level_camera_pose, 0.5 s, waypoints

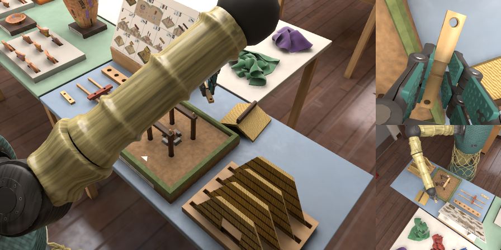R 75 781 951, 0 100 1, 97 0 24, 20. Base. Camera 877, 0 72 70, 100 0 0
R519695488500600501597500524020 B500500500

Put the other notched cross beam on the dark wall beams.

R504672455500600500593500464011
